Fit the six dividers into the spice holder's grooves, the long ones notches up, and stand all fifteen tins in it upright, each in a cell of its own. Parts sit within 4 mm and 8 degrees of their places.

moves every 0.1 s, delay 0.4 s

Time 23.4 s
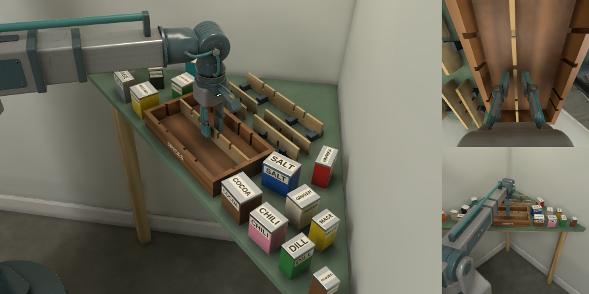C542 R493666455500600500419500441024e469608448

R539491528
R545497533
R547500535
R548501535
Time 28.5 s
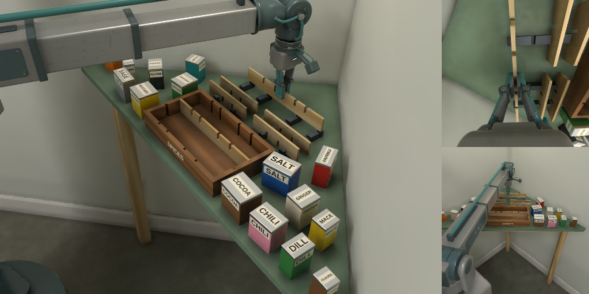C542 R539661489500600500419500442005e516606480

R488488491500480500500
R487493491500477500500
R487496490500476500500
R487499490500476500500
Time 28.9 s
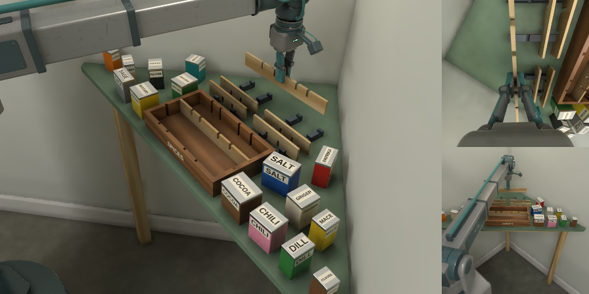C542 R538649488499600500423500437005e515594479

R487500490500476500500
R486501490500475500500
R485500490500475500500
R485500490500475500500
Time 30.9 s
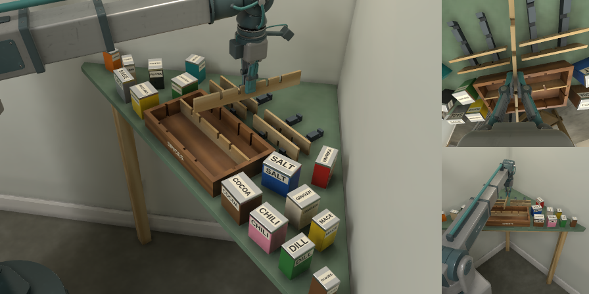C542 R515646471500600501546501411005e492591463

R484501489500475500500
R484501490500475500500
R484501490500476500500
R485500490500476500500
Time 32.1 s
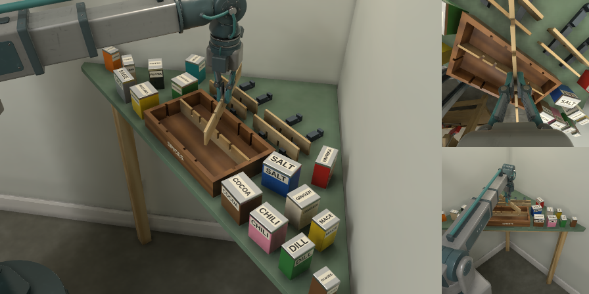C542 R500646460499600501597501475005e477592453

R485500489500475500500
R485499488500475500500
R485499489500476500500
R485499489500476500500
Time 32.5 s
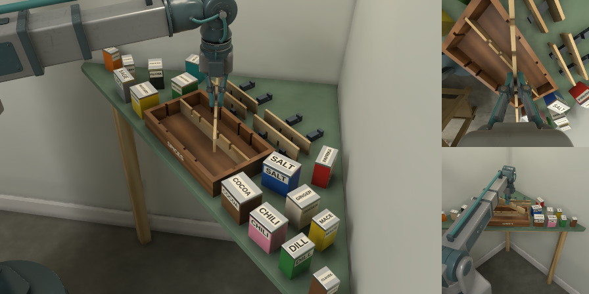C542 R495647457499600501600501502005e472592449

R486500490500476500500
R487501491500477500500
R489502493500479500500
R490505494500484500500
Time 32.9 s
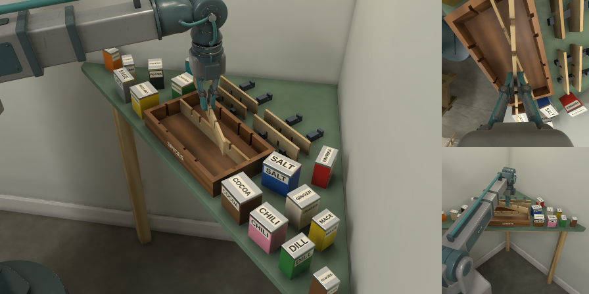C542 R490646453499600501596501530005e468592446

R492508495500489500500
R495513496500494500500
R497517498
R498518499
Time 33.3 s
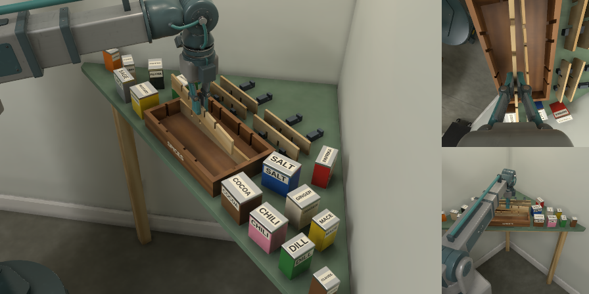C542 R486647450499600500585500553005e463592443

R499515500
R499509500
hold
hold
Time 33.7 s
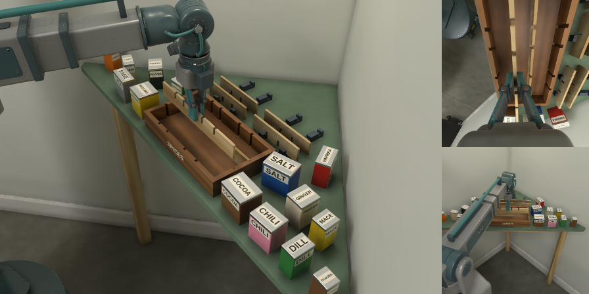C542 R485651449499600500581500559005e461595442

hold
hold
hold
hold
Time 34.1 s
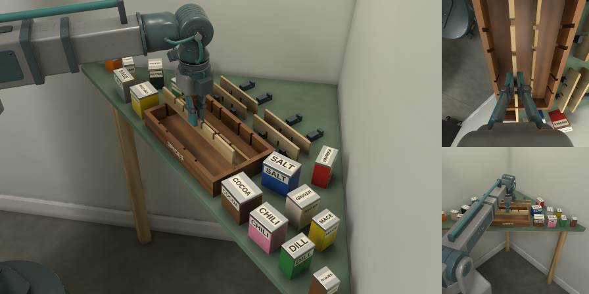C542 R484654449499600500581500559005e461598442

R501501500
R501503499
R502504499
R502504498
R502503498
R502503498
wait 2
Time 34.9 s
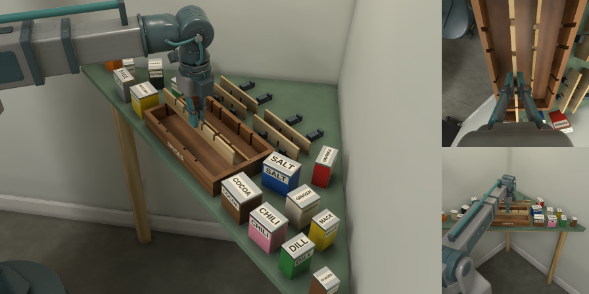C542 R485655449499600500581500559005e461599442

hold
hold
hold
hold
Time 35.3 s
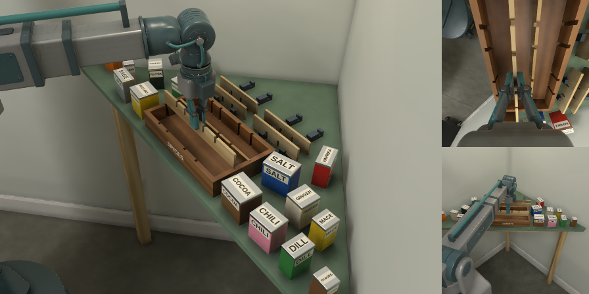C542 R485656448499600500581500559005e462600442

hold
hold
R499501500
hold
R499502499
hold
R500501499501500501500
R500501499
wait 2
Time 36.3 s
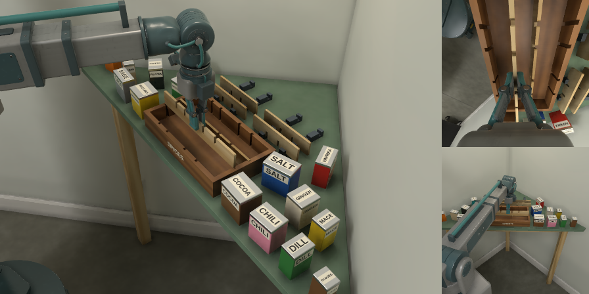C542 R485656448500600500581500559005e461600442

hold
hold
R500500500
hold
hold
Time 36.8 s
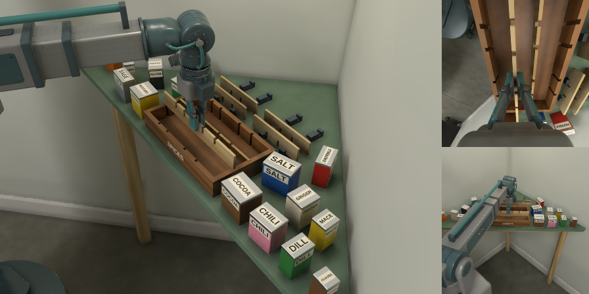C542 R485657448499600501581500559005e461600441

hold
R500501500
R500503500
R499504500
R499505499
R499504499
R499504499
R499503500
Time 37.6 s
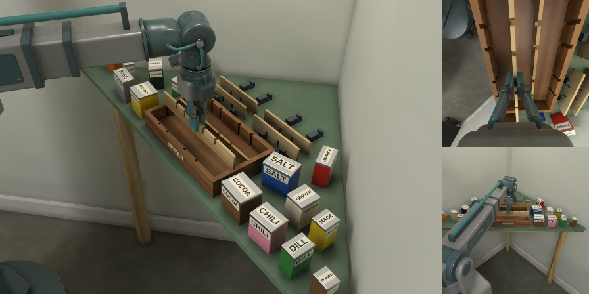C542 R485657448499600501581500559005e462601441

hold
hold
hold
hold
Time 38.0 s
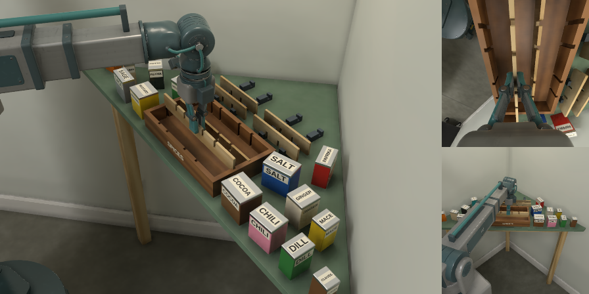C542 R485658447499600501581500559005e461602441

R500504499
R500507499499500500500
R500512499
R500515499
R500516499499500500500
R500515499
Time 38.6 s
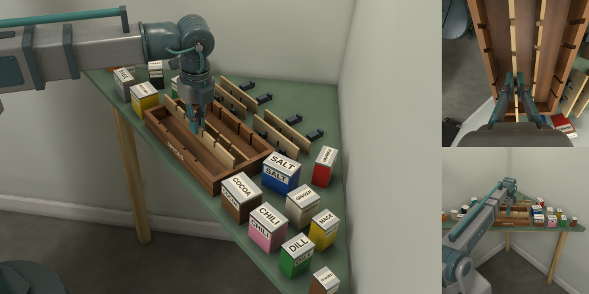C542 R485659448499600501581500559005e461602441

R500512499
R500510500
hold
hold
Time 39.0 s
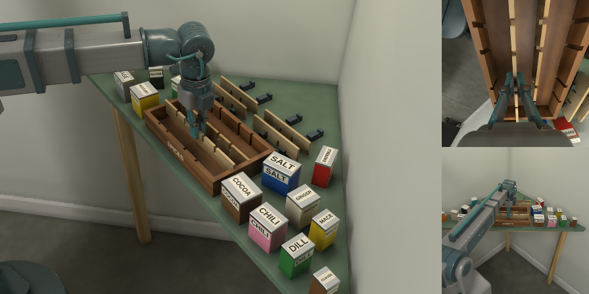C542 R485663447499600500581500559005e461606441

hold
hold
hold
hold
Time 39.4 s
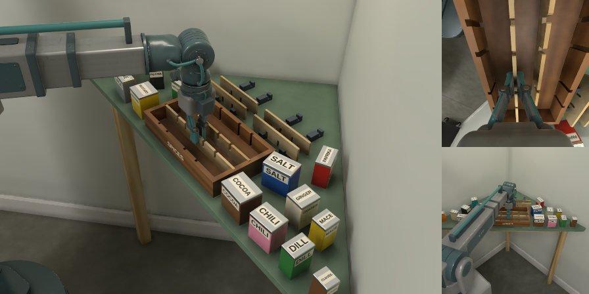C542 R485666447500600500581500559005e461609441

hold
hold
R500501501
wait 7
R499501501500500499518
hold
hold
R500500500
R501500500
hold
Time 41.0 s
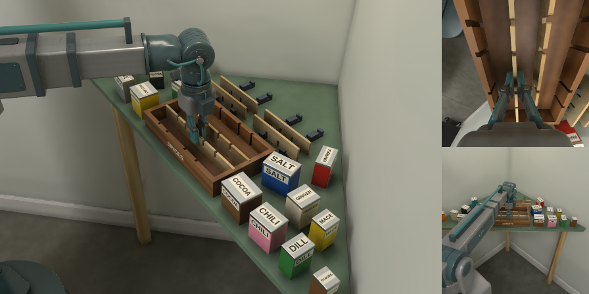C542 R485666447500600500581501559008e461609441

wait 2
R500497500
R500492501
R500483501
R501475503
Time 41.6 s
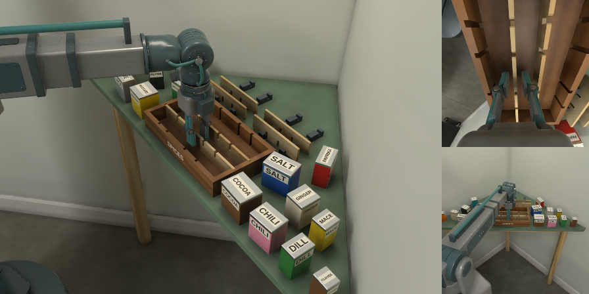C542 R485667447500600500581500559024e461609441

R503471509
R507472518
R513480531
R519489543
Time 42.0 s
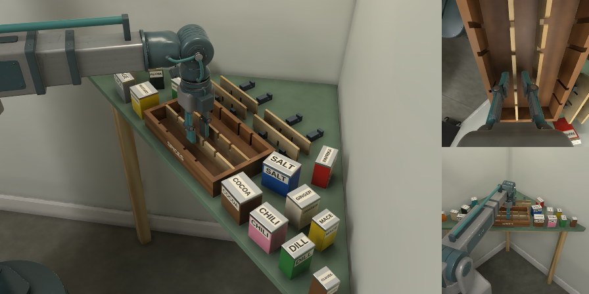C542 R485663448500600500581500559024e461607442

R523497551
R525501554
R525502555
R524502555
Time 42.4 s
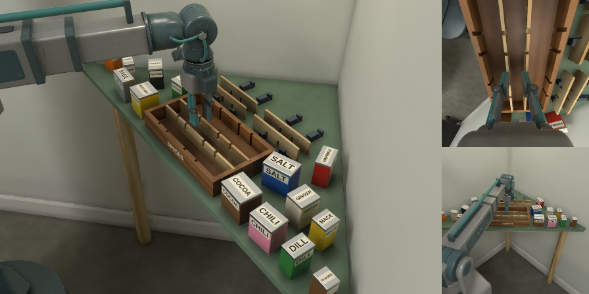C542 R487655454500600500581500559024e463600446

R522502553
R521501549
R518502541
R515503532
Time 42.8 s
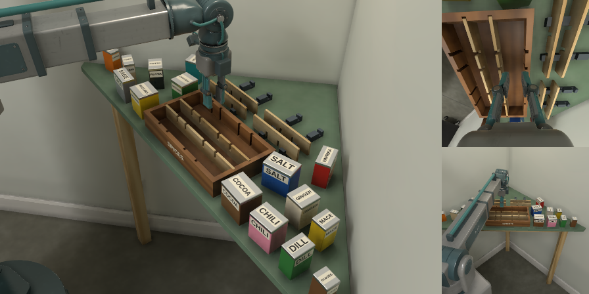C542 R495655471500600499581500559024e471599461

R509506520
R505507511
R501506504
hold
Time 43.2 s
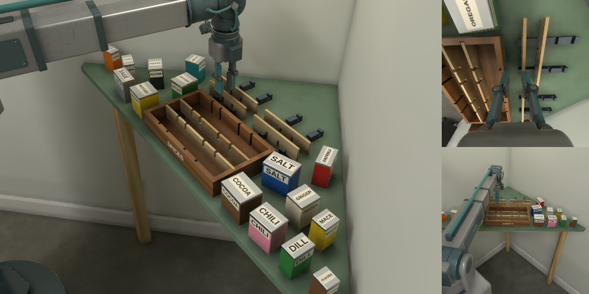C542 R502656487500600499581500559024e479599475

hold
hold
hold
hold
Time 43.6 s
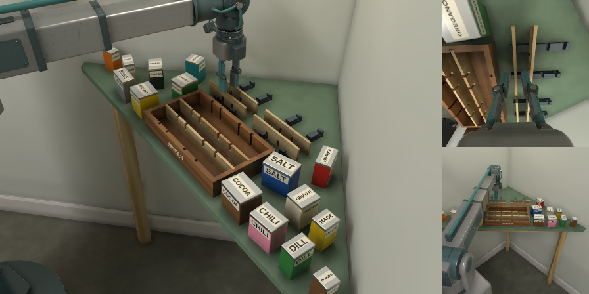C542 R504658491500600499581500559024e481601480

hold
R501502500
R501505500
R501511500
R500516500
R500519500
R500519500
R500515500
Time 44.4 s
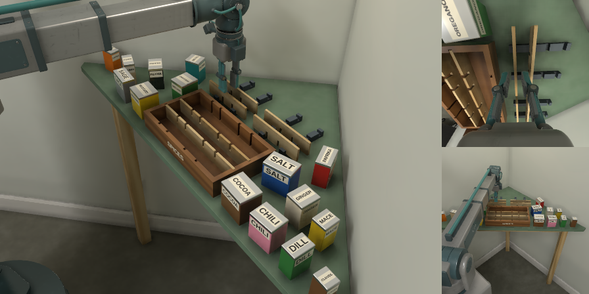C542 R504658491500600500581500559024e481602480

R500511500
hold
hold
R500501500
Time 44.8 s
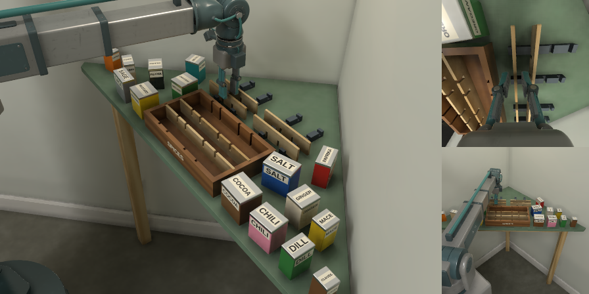C542 R504664491500600500581500559024e481606480

hold
hold
R500500500500500500476
hold
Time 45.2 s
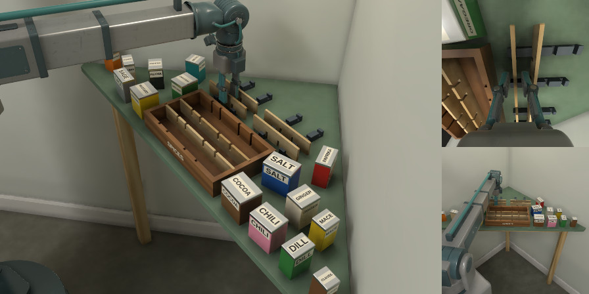C542 R504667491500600500581500559024e481609480

hold
hold
hold
hold
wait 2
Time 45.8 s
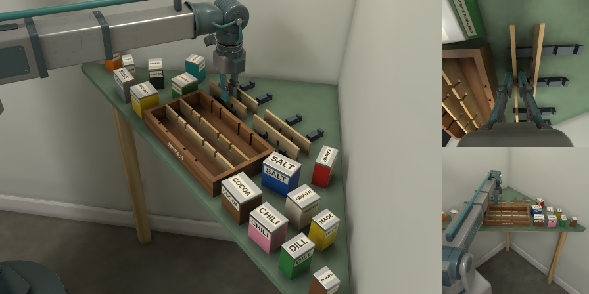C542 R504667491500600500581500559006e481609480

R500497500
R499492501
R499482501
R498472500
R498462499
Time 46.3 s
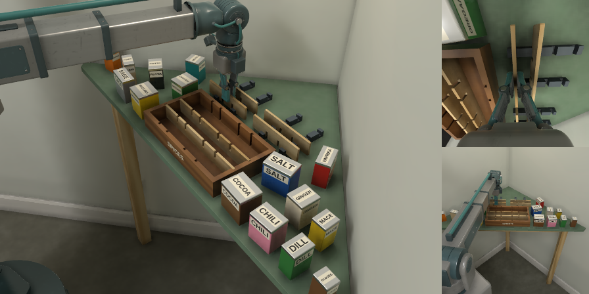C542 R504667491500600500581500559005e481609480

R497456498500501500500
R495461496500506500500
R492471494500512500500
R489483492500518500500
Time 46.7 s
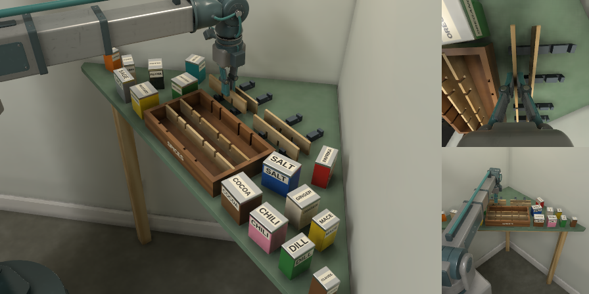C542 R503661491500600500581500559005e481605480

R488490490500522500500
R486496489500524500500
R486498488500525500500
R485500488500525500500
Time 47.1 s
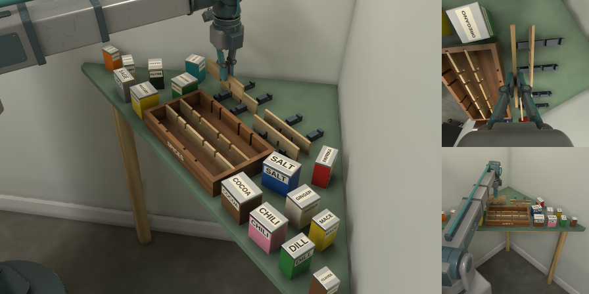C542 R502649489500600500585500552005e480594479

R485500488500526500500
R485500488500526501500
R485499488500525501500
R484499488500525500500
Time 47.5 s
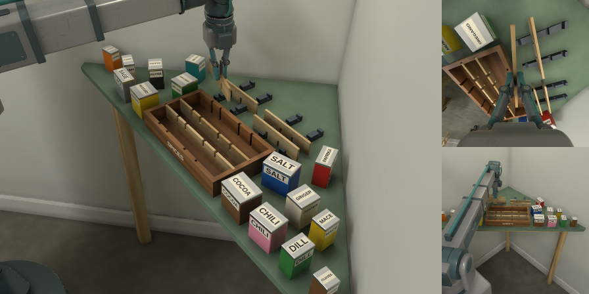C542 R497647485500600500597500525005e474592475

R484500488500525500500
R484500488500525500500
R485500488500525500500
R485499488500525500500
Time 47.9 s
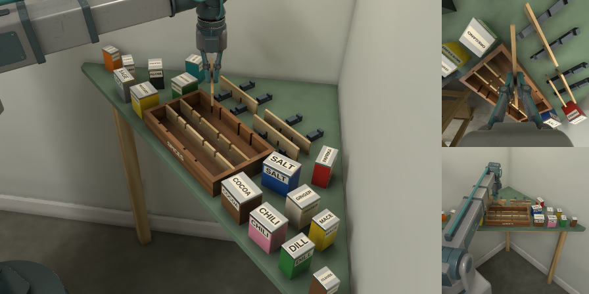C542 R492647482500600500600500500005e470592472

R484499487500525500500
R484500487500525500500
R484500488500525500500
R485501489500526500500
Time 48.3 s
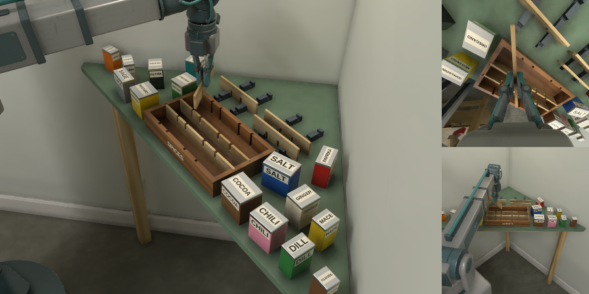C542 R487647478500600500596500472005e465592468

R486501489500525501500
R487501489500524501500
R488502490500522501500
R489504492500518500500
